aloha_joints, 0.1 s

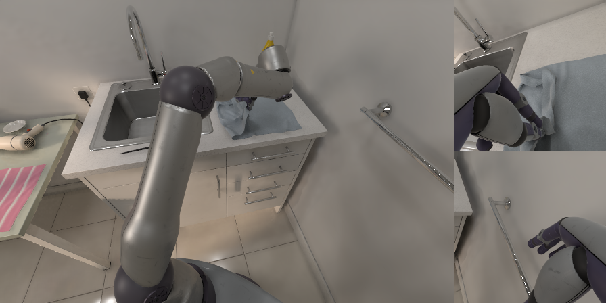R joints -37 -5 97 -43 75 49, 396 -243 1225, 0 0 -100, 98 -20 0, 106, tips 16 -12 136, 28 115 137, 6 116 138, -18 116 134. L joints -17 39 81 -61 69 114, 642 248 999, 13 -6 -99, -36 -93 1, 0, tips 14 -43 138, 23 -54 138, 6 -37 95, -11 -28 71. Head 27 49. Camera 40 35 1442, 59 30 -75, 45 -89 0
[-0.297, 0.686, 1.418, -1.064, 1.201, 1.987, 0.00, 0.014, -0.043, 0.138, 0.023, -0.054, 0.138, 0.006, -0.037, 0.095, -0.011, -0.028, 0.071, -0.647, -0.088, 1.696, -0.758, 1.304, 0.854, 1.00, 0.016, -0.012, 0.136, 0.028, 0.115, 0.137, 0.006, 0.116, 0.138, -0.018, 0.116, 0.134, 0.469, 0.848]

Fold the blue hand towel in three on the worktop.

[-0.278, 0.567, 1.557, -1.079, 1.128, 1.893, 0.00, 0.022, -0.086, 0.116, 0.020, -0.017, 0.114, 0.005, -0.035, 0.091, -0.011, -0.028, 0.070, -0.649, -0.088, 1.697, -0.760, 1.305, 0.855, 1.00, 0.016, -0.012, 0.136, 0.028, 0.115, 0.137, 0.006, 0.116, 0.138, -0.018, 0.116, 0.134, 0.467, 0.849]
